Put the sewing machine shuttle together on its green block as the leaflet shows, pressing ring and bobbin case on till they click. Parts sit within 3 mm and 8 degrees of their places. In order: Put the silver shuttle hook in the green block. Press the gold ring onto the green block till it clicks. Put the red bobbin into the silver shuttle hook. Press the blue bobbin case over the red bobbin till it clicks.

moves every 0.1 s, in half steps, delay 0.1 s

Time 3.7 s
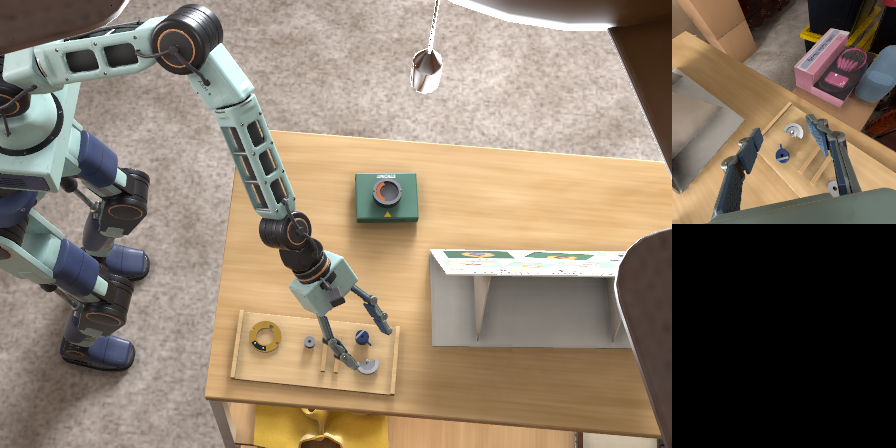C566 R517978405550574454432500426077e445871494

Re503504500
Re500500500
Re500500500
Re500500500
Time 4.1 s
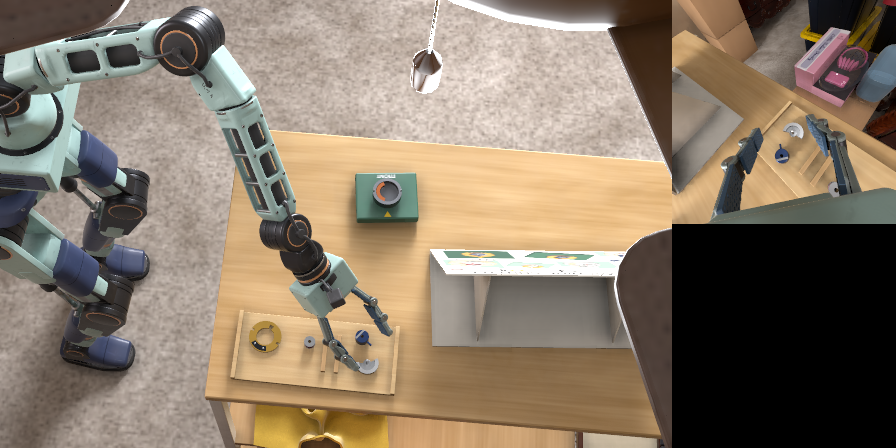C566 R517978405550573454432500426077e445871494

Re500500500
Re500500500
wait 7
R500506492500500500465
R499516484501500501460
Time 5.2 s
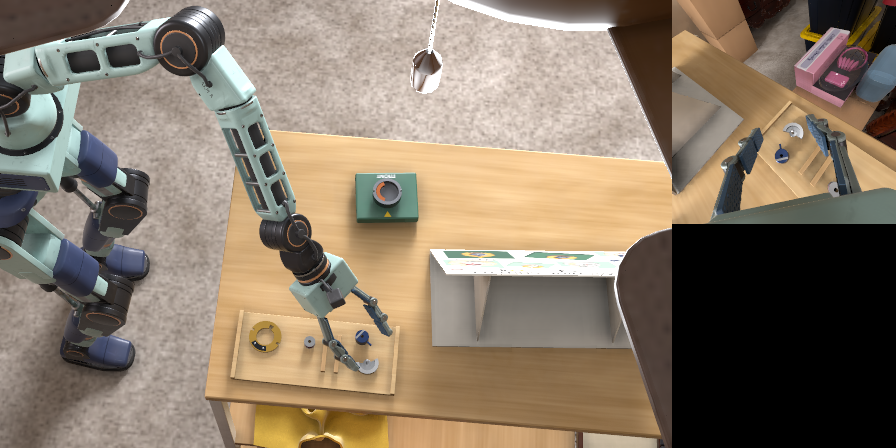C566 R517979404550573454432500426074e445872493

R499528482501500501460
R501534486499500501460
R503528492499500501469
R503518497
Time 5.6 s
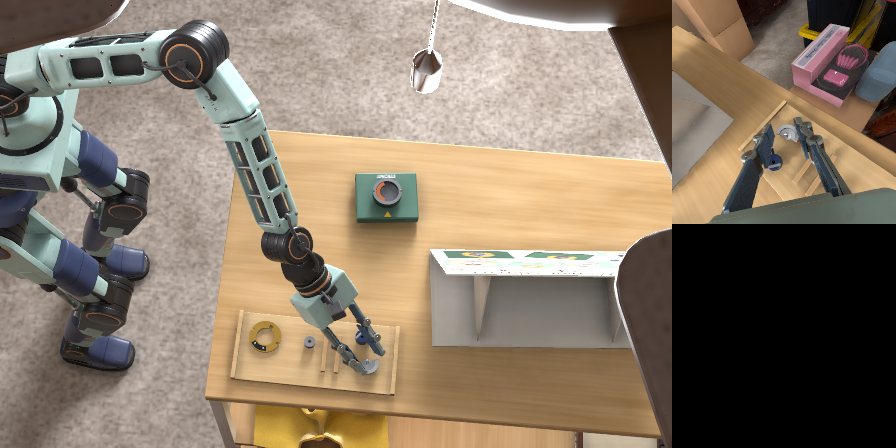C566 R517985401549574454432499426023e447877490

hold
R500502500
hold
hold
R500500500500500500480
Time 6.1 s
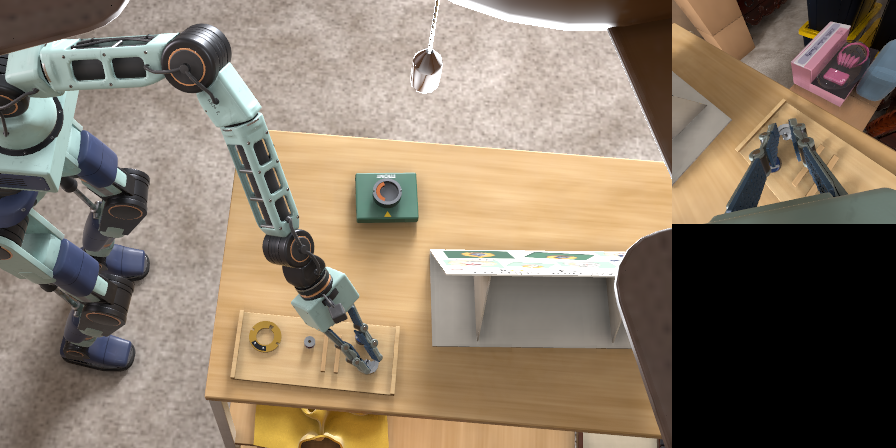C566 R517986401549574454432499426020e447878490

hold
hold
hold
hold
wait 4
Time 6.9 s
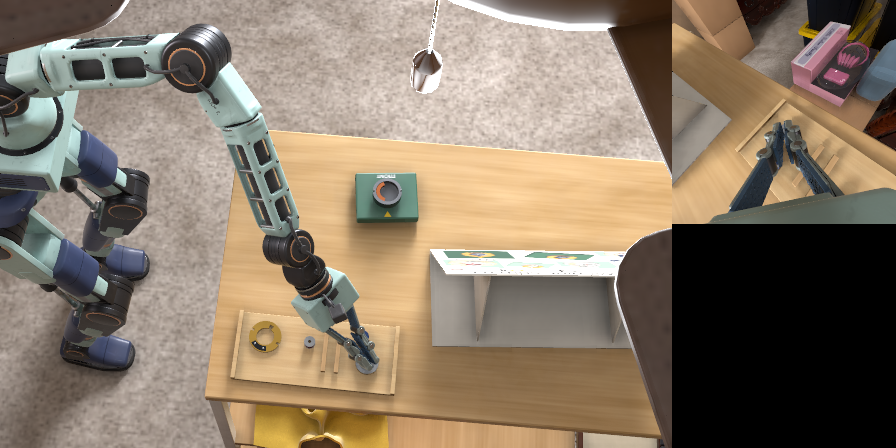C566 R517986401549574454432499426004e447878490

hold
hold
hold
R500490500
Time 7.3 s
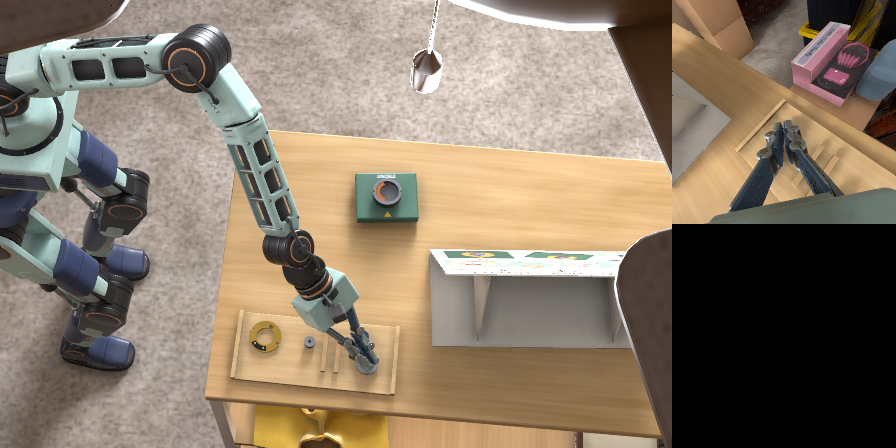C566 R517986401549574454432499426003e447878490

R501478501
R500464506
R500456508
R502464511
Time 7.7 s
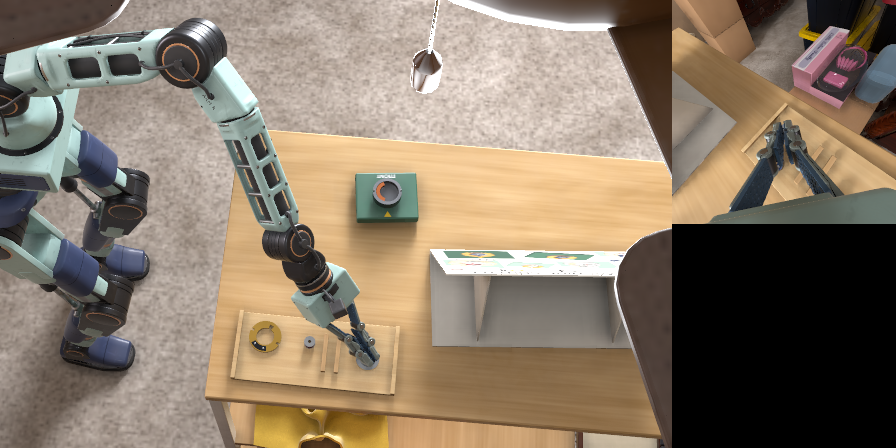C566 R517979402549574454432499426003e445871490

R501478510
hold
R501498501
hold
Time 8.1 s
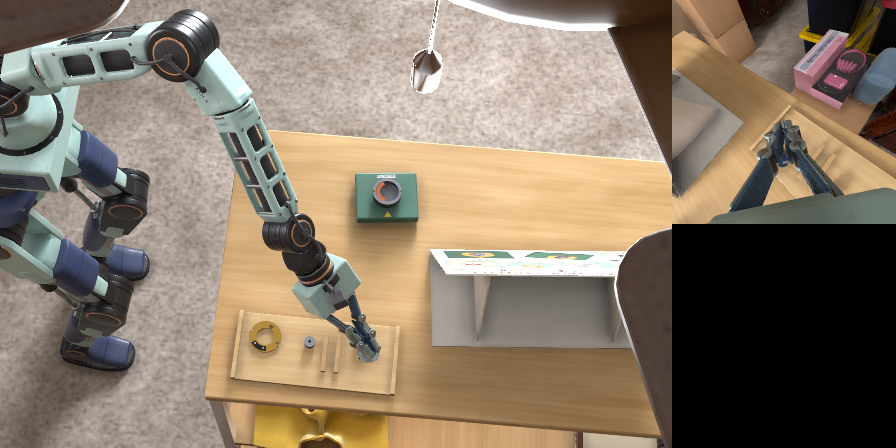C566 R518976403549574454432499426003e443867489

hold
R500494511500498500500
R502488528501494499500
R503476554503480500500
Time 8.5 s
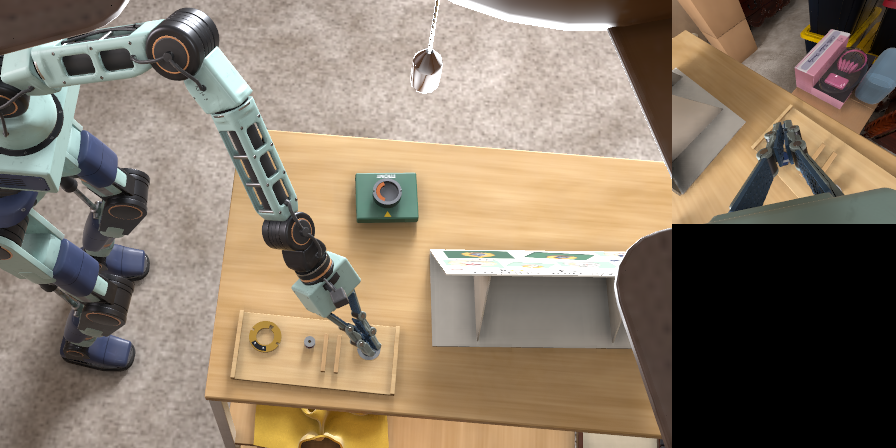C566 R518975406550574456434500425003e443866492

R507470575504462502500
R506470592506446503500
R506476598507436505500
R510486602508432506500
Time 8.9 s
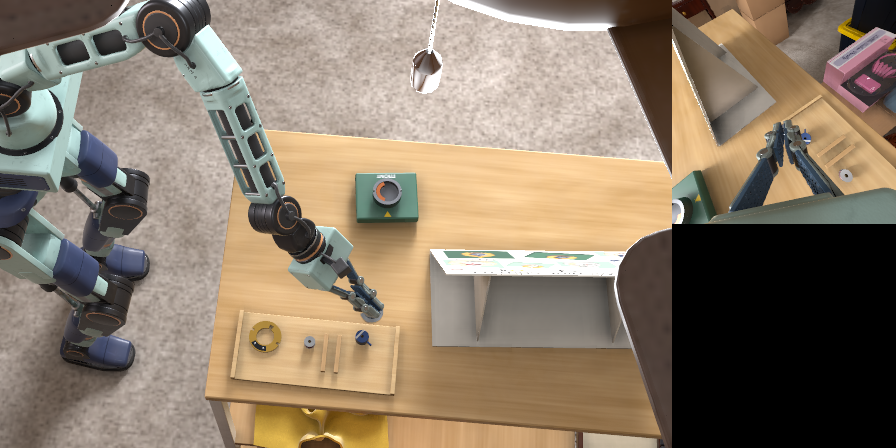C566 R519968425561576479466502406003e439859496

R511494604507430507500
R512498608507430507500
R511500609505430509500
R511502607505430509500
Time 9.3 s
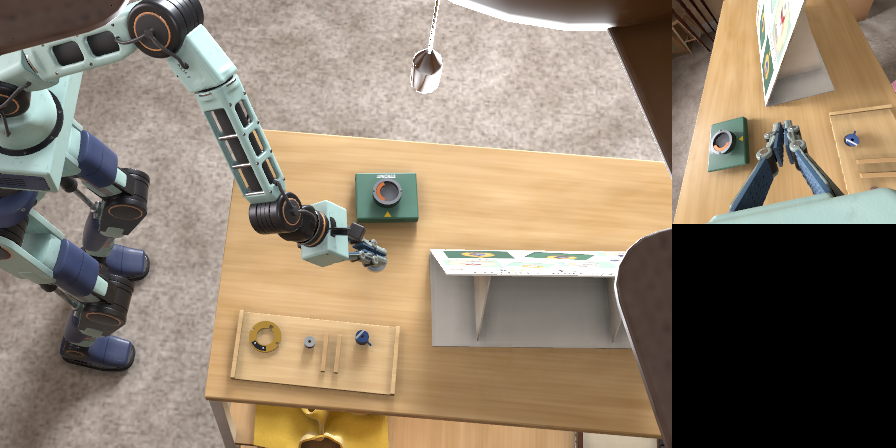C566 R521967448559580514517505402003e438857493

R512502608505432509500
R511504607502442509500
R510510602501456507500
R508516582501476501500
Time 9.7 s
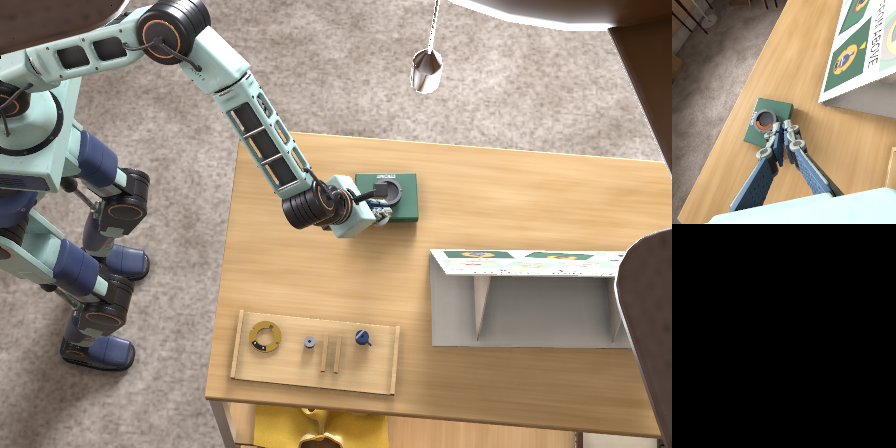C566 R524968472542583538556509418003e441862495

R503522557500492500500
R501520534e505508520
R501514516e505508512
Re503504503
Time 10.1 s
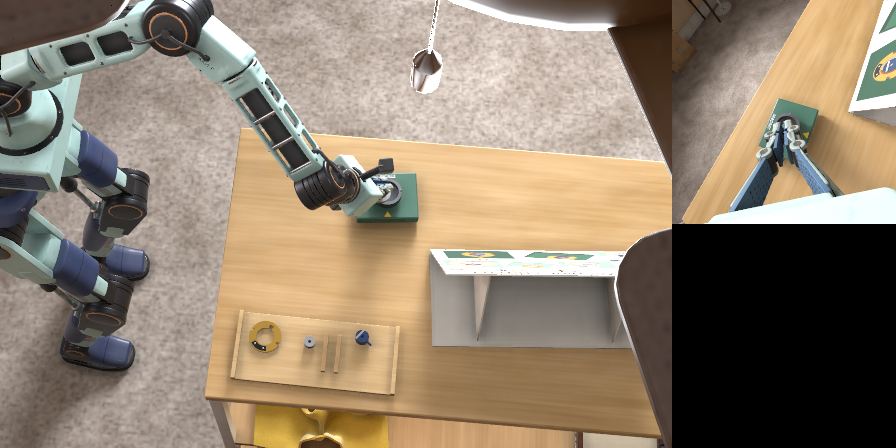C566 R524972480540583539559509420003e442863499

hold
hold
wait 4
R507500505
R511502509
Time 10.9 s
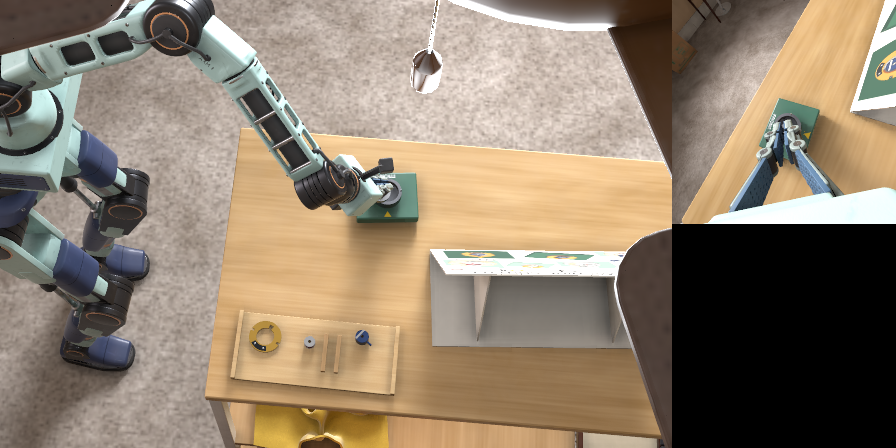C566 R524972480540583539559509420003e442864499

R514506512500498500500
R514508512
R510508507501500499500
R507506505
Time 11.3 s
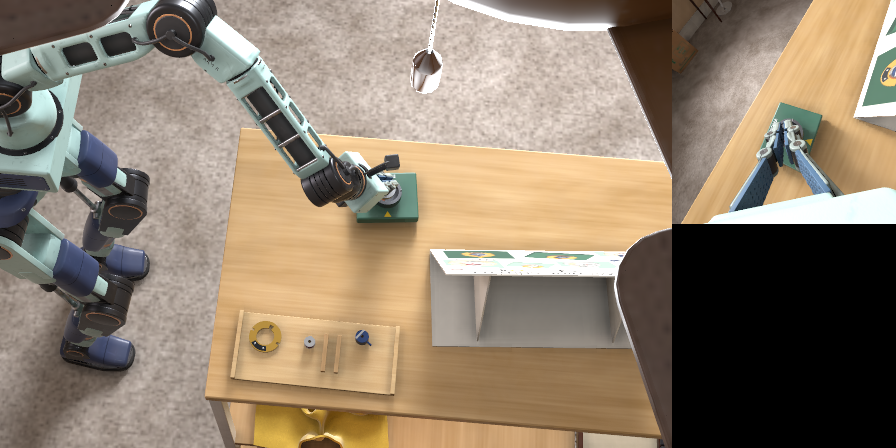C566 R527974483540583540560510420003e443866499

R504508502
R503510500
R501510499
R501508499
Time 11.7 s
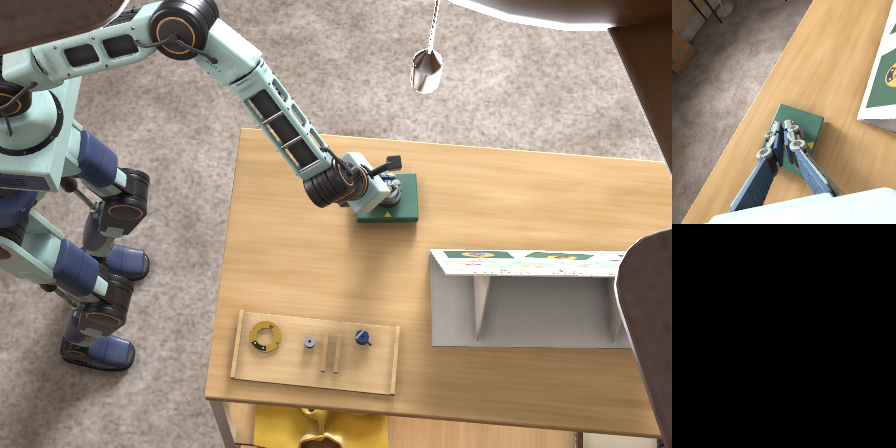C566 R528976483541582540559510420003e443867499

R504506502
R507504502
R503504500500500497500
R501504499499500490500
